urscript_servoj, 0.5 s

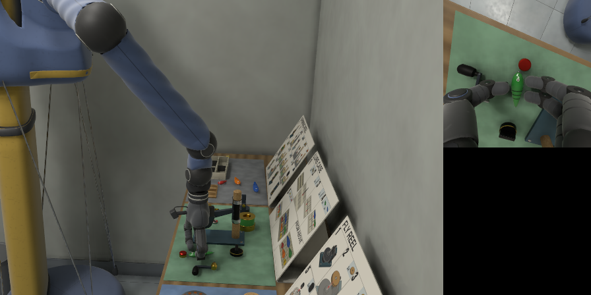R joints 63 78 -114 93 -40 -7 12, 457 -708 14, -1 0 -100, -1 100 0, 26, tips 0 -25 159, 15 23 160, -15 24 160. Torso joints 920. Camera 170 -2038 811, 24 92 -32, 97 -25 3
servoj([1.1078, 1.3695, -1.9907, 1.6227, -0.7051, -0.1299, 0.2060])
rq_move(211)
set_thumb([0.000, -0.025, 0.159])
set_index([0.015, 0.023, 0.160])
set_middle([-0.015, 0.024, 0.160])
set_torso([0.920])

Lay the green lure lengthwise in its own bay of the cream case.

servoj([1.0822, 1.3497, -1.9929, 1.5973, -0.6759, -0.1237, 0.2068])
rq_move(213)
set_index([0.015, 0.023, 0.161])
set_middle([-0.015, 0.023, 0.161])
